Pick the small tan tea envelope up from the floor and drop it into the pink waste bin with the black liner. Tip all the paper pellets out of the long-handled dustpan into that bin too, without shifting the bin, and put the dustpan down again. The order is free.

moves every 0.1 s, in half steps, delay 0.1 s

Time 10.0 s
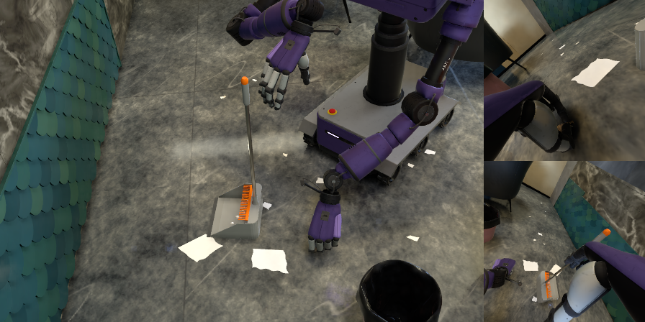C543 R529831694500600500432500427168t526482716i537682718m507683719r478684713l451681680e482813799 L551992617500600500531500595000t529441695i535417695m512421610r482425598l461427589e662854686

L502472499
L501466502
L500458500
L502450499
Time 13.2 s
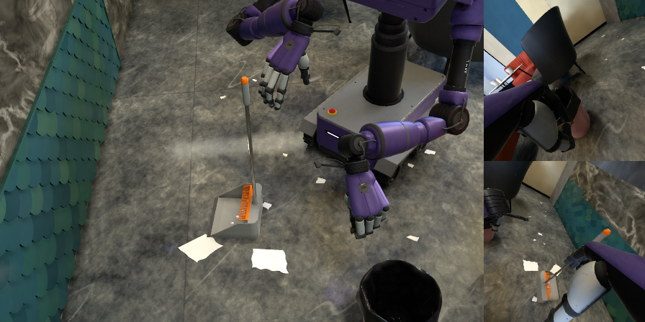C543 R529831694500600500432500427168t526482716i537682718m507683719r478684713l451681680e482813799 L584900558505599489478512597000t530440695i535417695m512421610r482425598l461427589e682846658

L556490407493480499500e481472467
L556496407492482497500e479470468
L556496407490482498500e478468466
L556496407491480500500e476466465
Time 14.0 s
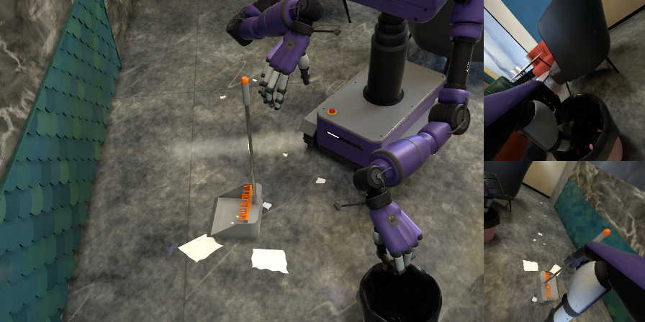C543 R529831694500600500432500427168t526482716i537682718m507683719r478684713l451681680e482813799 L607903518510598486453517587000t530440695i535417695m512421610r482425598l461427589e675832643

L534564451491490500500
L518574478491496500500
L507568496
L505550502
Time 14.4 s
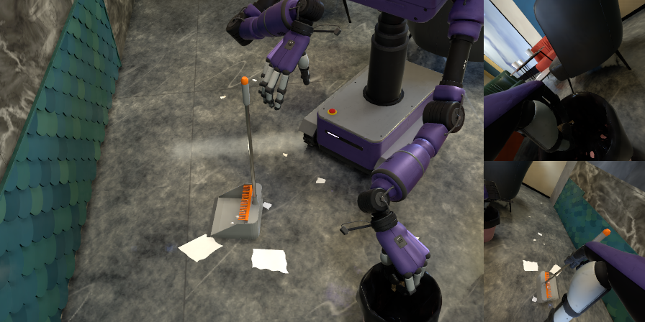C543 R529831694500600500432500427168t526482716i537682718m507683719r478684713l451681680e482813799 L612918510512598485448518584000t530440695i535417695m512421610r482425598l461427589e667828641

L500524504
hold
hold
hold
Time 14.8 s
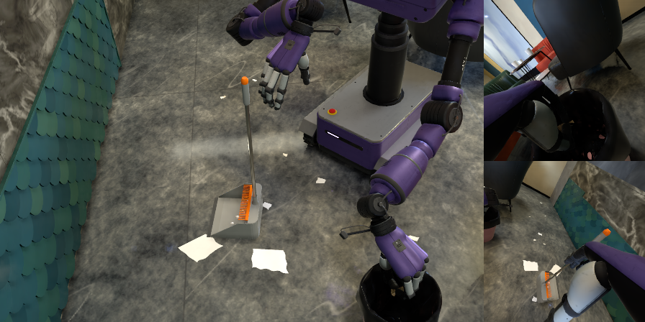C543 R529831694500600500432500427168t526482716i537682718m507683719r478684713l451681680e482813799 L611922510511598483449521583000t530440695i535417695m512421610r482425598l461427589e667829642

hold
Lt500494498i499500498m500501504r500501503l501501503
Lt499506503i497480505m499501510r500505506l502504506
Lt498515503i495468506m499502518r500503508l501503509
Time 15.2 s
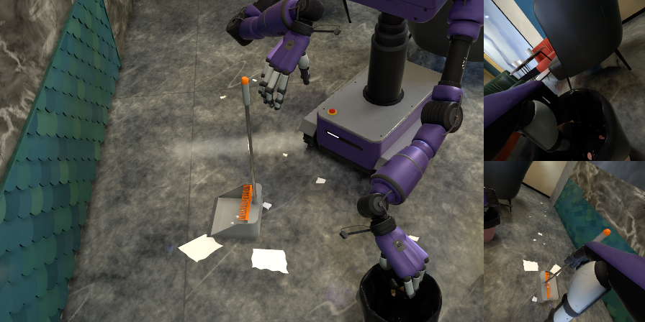C543 R529831694500600500432500427168t526482716i537682718m507683719r478684713l451681680e482813799 L611922510511598482449521583000t530439695i534412695m511422614r482427601l462428592e668829642

Lt498517503i494473506r500503513
Li495480503m500501509l501501504
Lm500500503r500501508l501500503
Lm500500502l501500503
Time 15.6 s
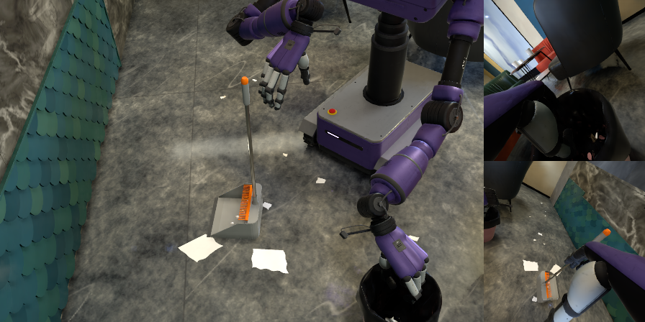C543 R529831694500600500432500427168t526482716i537682718m507683719r478684713l451681680e482813799 L611922510511598482449521583028t528456698i528380702m511424629r482430614l462431599e668829642

Lt500502501l501500503
Lt500503502l500500503
L503494501t500502503i500498502
L503474501t499502503l501501502
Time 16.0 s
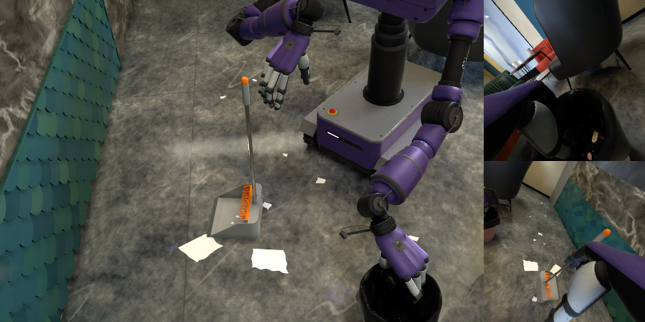C543 R529831694500600500432500427168t526482716i537682718m507683719r478684713l451681680e482813799 L611922510511598482449521583031t528459700i528378703m511424630r482430616l462431603e668829642

L501448502t499501504i499497505
L501424502t497504507i499499504l501501501
L502412499t499505506i499499504
L504406498t499511513i500500508
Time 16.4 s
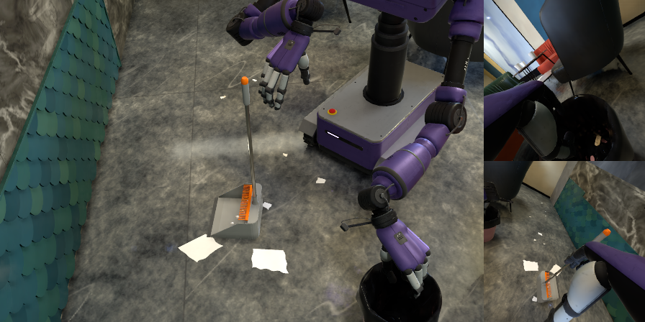C543 R529831694500600500432500427168t526482716i537682718m507683719r478684713l451681680e482813799 L611908510511598481449522583037t525462707i527375708m511424630r482430616l463432604e673831642

L502404499t501501505i499498503e493474477
L500406500t501503506i500496507
L504412498t503499501i500497503
L504426498t499508503i500490506
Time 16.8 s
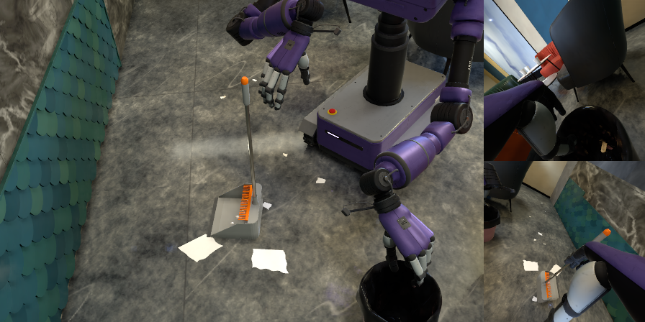C543 R529831694500600500432500427168t526482716i537682718m507683719r478684713l451681680e482813799 L611888510510598481449522583044t527467716i526370717m511424630r482430616l463432604e676829639

L502440499t501508502i500491503
L500464500t500507501
L500484500t500503500
hold
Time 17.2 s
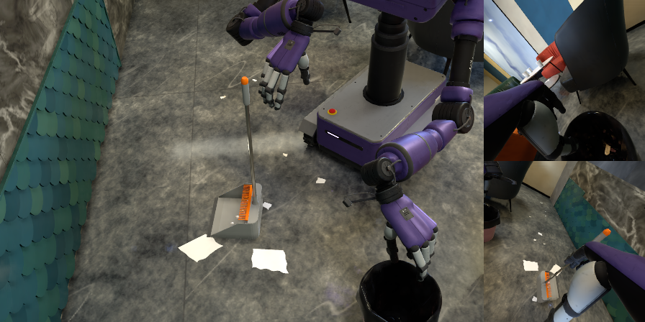C543 R529831694500600500432500427168t526482716i537682718m507683719r478684713l451681680e482813799 L611880510511598482449521583056t527475718i526361720m511424630r482430616l463432604e676827637

hold
Li500499500
Lt522490502i500484499m500500508r500500501
Lt567456491i504452493m498486549r500501523l500501507
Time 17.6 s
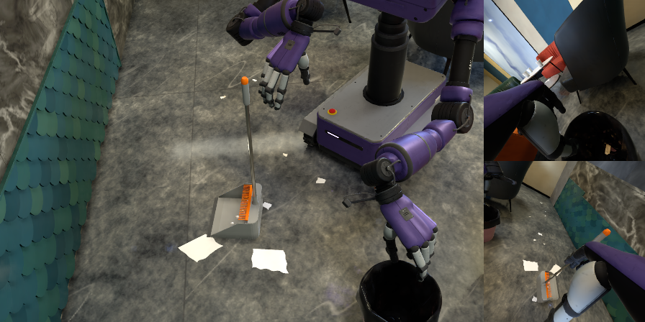C543 R529831694500600500432500427168t526482716i537682718m507683719r478684713l451681680e482813799 L611881510511598482449521583057t531474718i526358719m511424632r482430616l463432604e676827637

Lt591416465i510420476m495415588r495460581l496492545
Lt570388434i517412457m497337558r485372586l480435577
Lt507384420i515445466m499335503r487320526l473368548
Li510476480m501399466r493368482l472372504
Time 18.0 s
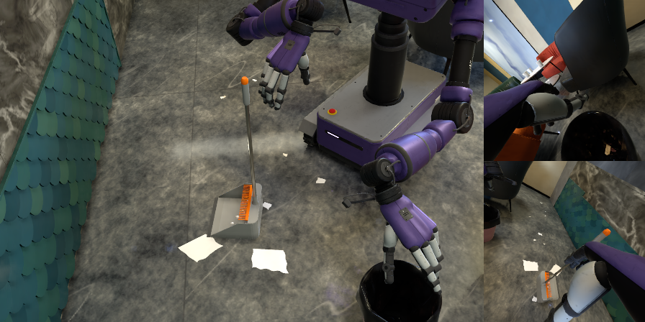C543 R529831694500600500432500427168t526482716i537682718m507683719r478684713l451681680e482813799 L611881510511598482449521583064t627356656i542260682m507272710r470310710l452367683e676827637

Lt478466475i504494493m501472481l481427474
Lt491494497i501507505m500499498
Lt502503503i497545521m500530516r501509507l499501500
Lt506507506i495582517m501571519r504552520l504526514
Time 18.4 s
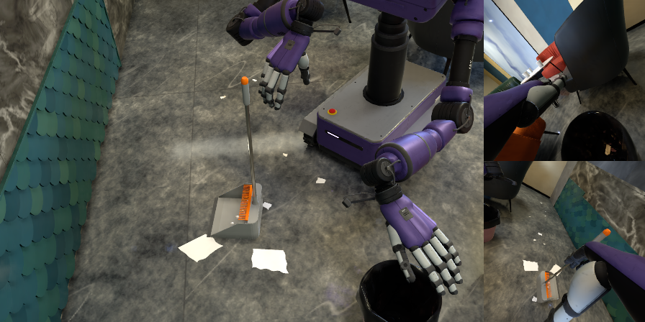C543 R529831694500600500432500427168t526482716i537682718m507683719r478684713l451681680e482813799 L611881510511598482449521583035t603322632i545270687m507251695r470259683l433295658e676827637

Lt509510507i496584499m501588504r506583511l508556513
Lt508508505i498551489m501569491r505580497l509568500
Lt504505503i499519493m500536489r503553484l507554488
Li500508495m500514496l504530489
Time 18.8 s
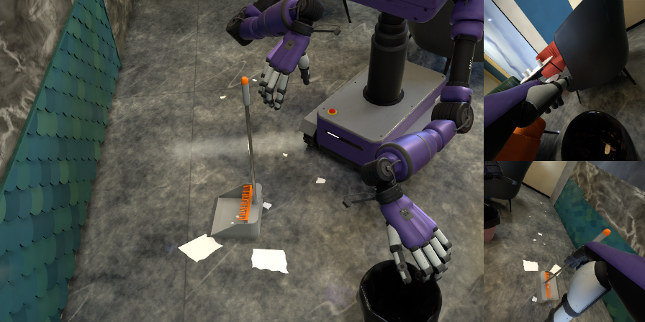C543 R529831694500600500432500427168t526482716i537682718m507683719r478684713l451681680e482813799 L611881510511598483449521583000t612332639i541354687m508345698r476353690l443368664e676827637

Lm500508496l502512495
R499498503 L500496504
R486500521500492500500e464478540 L486484521496502506500i500501500
R468504543500484500500e429450581 L470472542494504514500
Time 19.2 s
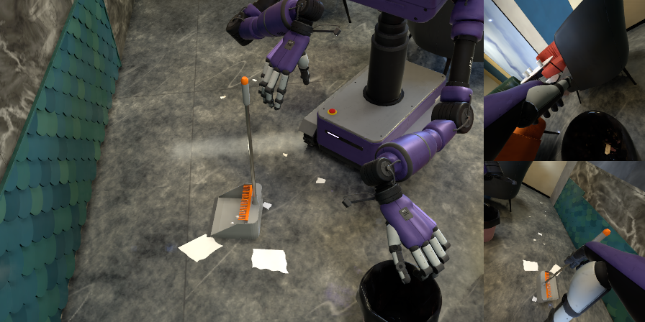C543 R528831695500600501433500426168t526482716i537682718m507683719r478684713l451681680e480811802 L610880511509598482449520583000t612333639i541359683m508353694r477363685l445380659e677828638

R449504562497478499500e423454622 L456460563492504520500
R442506572498476496500e437474646 L449456571493506522500
R438510576500474496500e452482657 L443456574493506522500
R436510577499474498500e461476661 L443456574493506522500
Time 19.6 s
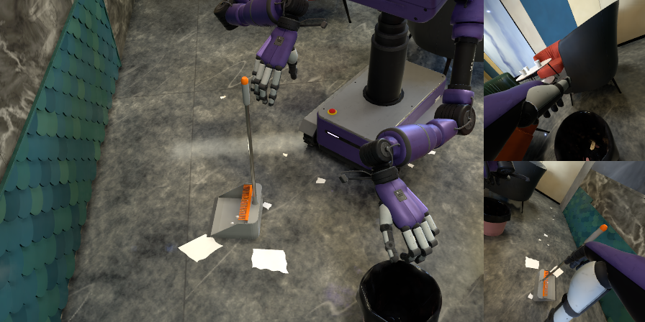C543 R516833709499600500448500414168t526482716i537682718m507683719r478684713l451681680e466803829 L598871525492596474450519584000t612333639i541359684m508353694r477363685l445380659e682837646

R436508577499476498500 L443456574495506521500e496524531
R439508578499476498500 L445456573495506521500e495522530
R438508576499476498500 L444456571494508523500
R439510578499476498500 L443458574494508523500
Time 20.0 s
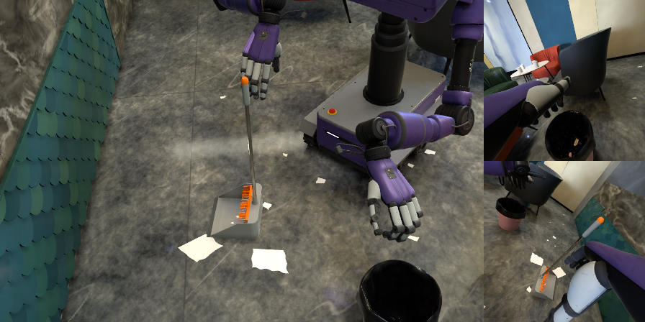C543 R503835725499600500467500405168t526482716i537682718m507683719r478684713l451681680e461794862 L585861541476592468451517586000t612333639i541359684m508353694r477363685l445380659e684844654

R436510577499476498500 L443458574494508523500
R433508579499476498500 L441456575494508523500e487520536
R433508581499476498500 L440456576494508523500e487520536
R433508581499476498500 L440456576492508524500e486520539
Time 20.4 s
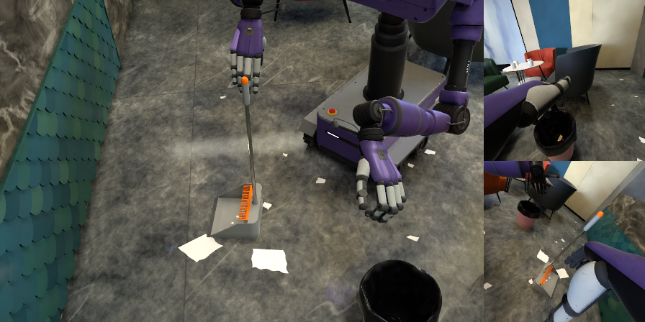C543 R490838741499600501488501401168t526482716i537682718m507683719r478684713l451681680e463779892 L572852556459584464453514587000t612333639i541359684m508353694r477363685l445380659e684850663

R434510578499476498500 L439456578492508524500e486520543
R437510575499478498500 L439456578493508526500e492516533
R445508568499482498500 L438454576491508527500e507506505
R453508558502486499500 L438458576490508525500e507504505
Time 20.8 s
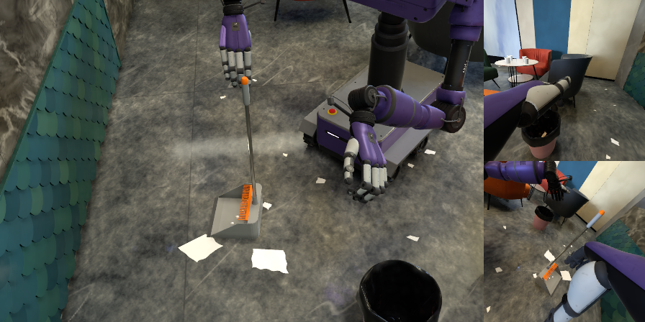C543 R478840756500600499508499400168t526481716i537682718m507683719r478684713l451681680e469763912 L558842572443572461455512588000t612333639i541359684m508353694r477363685l445380659e684854670

R467504537503492501500 L438458576492510524500e496510522
R487500518 L438456576493512526500e497504508
R498500505 L438456576493512526500e504500495
L440460576492510524500e496502506
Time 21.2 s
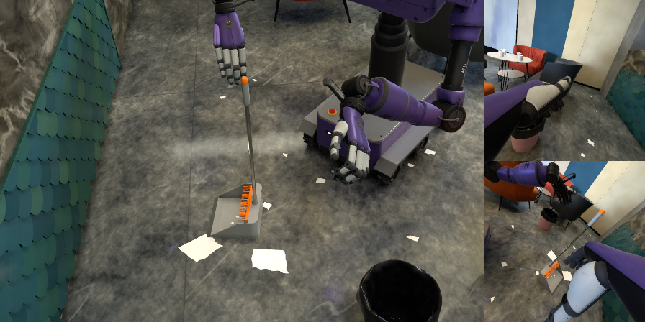C543 R474841761500600499512499401168t526481716i537682718m507683719r478684713l451681680e470759916 L545832588430558460457511590000t612333639i541359684m508353694r477363685l445380659e684855672

L436456577490512525500e495498498
L436458577491512527500e495494489
L439460574493510526500e489494492
L437458575493512526500e486488482
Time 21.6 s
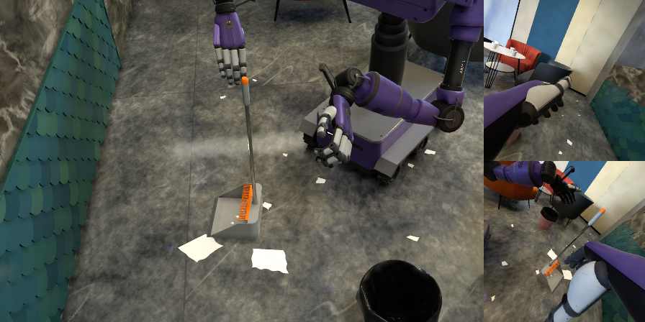C543 R474841761500600500512500401168t526481716i537682718m507683719r478684713l451681680e470760915 L531822604419542460460510591000t612333639i541359684m508353694r477363685l445380659e682855673

L435456576490512525500e482490487
L437460575490512525500e478486480
L436460577490512525500e474484480
L436458573492512524500e467490497
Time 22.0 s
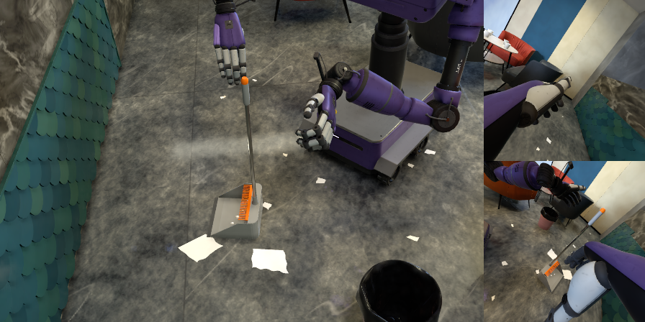C543 R474841761500600500512500401168t526481716i537682718m507683719r478684713l451681680e470760915 L517812620410523462463510592000t612333639i541359684m508353694r477363685l445380659e677853671

L436460573492512524500e462498517
L435458576492512524500e458500524
L437460575489512523500e456498524
L440460571491510522500e455494523
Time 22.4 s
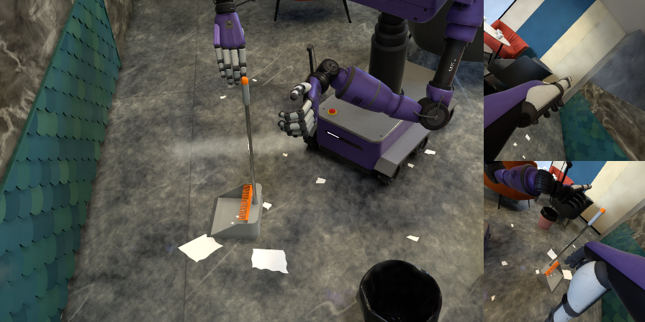C543 R474841761500600500512500401168t526481716i537682718m507683719r478684713l451681680e470760915 L503803636406504467467511594000t612333639i541359684m508353694r477363685l445380659e667853677

L448466565493510522500e458492519
L457470553494508519500e463492515
L473482534496506511500
L488490515
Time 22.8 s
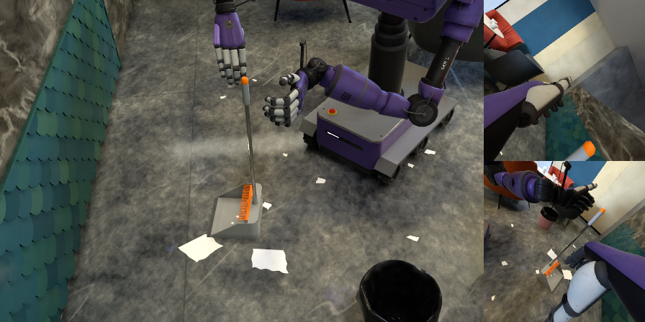C543 R474841761500600500512500401168t526481716i537682718m507683719r478684713l451681680e470760915 L493796647405491470469511594000t612333639i541359684m508353694r477363685l445380659e659852682

L499496503500504500500
hold
hold
hold
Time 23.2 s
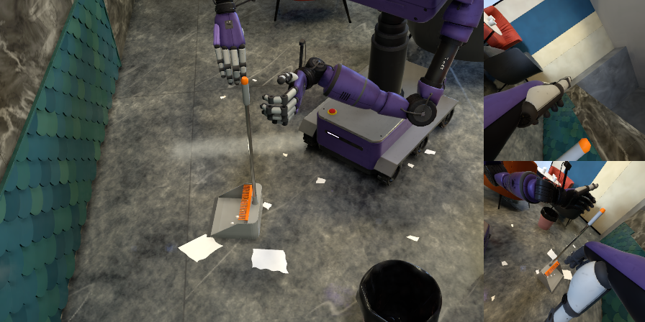C543 R474841761500600500512500401168t526481716i537682718m507683719r478684713l451681680e470760915 L493796647405491472471511595000t612333639i541359684m508353694r477363685l445380659e660852681

hold
R502496504
hold
hold
hold
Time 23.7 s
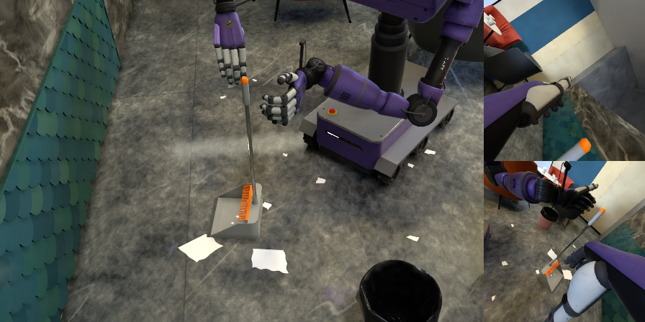C543 R474840761500600500512500401168t526481716i537682718m507683719r478684713l451681680e470759916 L493796647404491472471511595000t612333639i541359684m508353694r477363685l445380659e660852681

L499498503
L483496511
L463494521
L446494530e442482518
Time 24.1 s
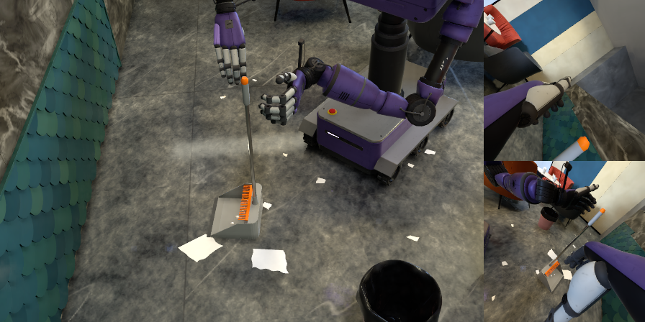C543 R474840761500600500512500401168t526481716i537682718m507683719r478684713l451681680e470759915 L489796649404491472471512595000t612333639i541359684m508353694r477363685l445380659e656851682

L437496534e433468500
L432496534e425450475
L430494534e422438461
L431494528e425432459
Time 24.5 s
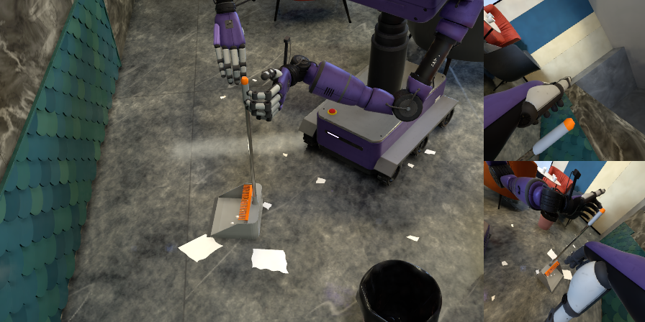C543 R474840761500600500512500401168t526481716i537682718m507683719r478684713l451681680e470759916 L474795656405489471469511595000t612333639i541359684m508353694r477363685l445380659e641842680

L436496524e433432460
L446496518e444438465
L456498516e456446471
L468498512e469458478
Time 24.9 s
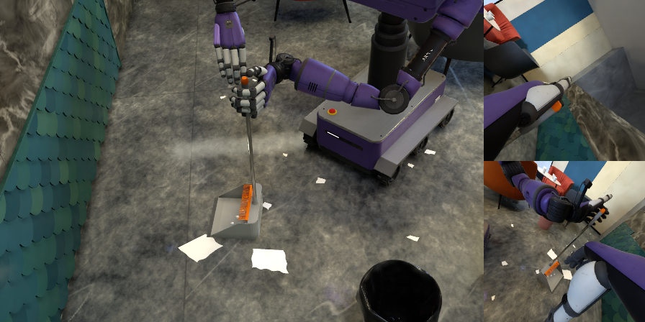C543 R474840761500600500512500401168t526481716i537682718m507683719r478684713l451681680e470759916 L462795661405488470469511594000t612333639i541359684m508353694r477363685l445380659e628829675

L477496507e477470485
Le488484490
hold
L503496501
